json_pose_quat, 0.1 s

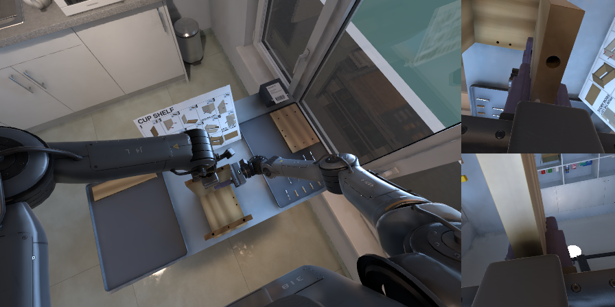R 376 -26 130, 0 100 1, -100 0 0, 20. L 376 -14 265, 0 -1 -100, 100 -1 0, 20. Base. Camera 209 -22 965, 30 -13 -94, -40 -92 0
{"right": {"position": [0.376, -0.026, 0.130], "rotation": [0.502, -0.496, 0.500, 0.502], "gripper": 0.020}, "left": {"position": [0.376, -0.014, 0.265], "rotation": [0.000, 0.710, 0.704, -0.003], "gripper": 0.020}, "base": [0.000, 0.000, 0.000]}

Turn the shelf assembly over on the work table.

{"right": {"position": [0.376, -0.026, 0.119], "rotation": [0.502, -0.498, 0.500, 0.500], "gripper": 0.000}, "left": {"position": [0.374, -0.013, 0.253], "rotation": [0.001, 0.712, 0.702, -0.003], "gripper": 0.000}}
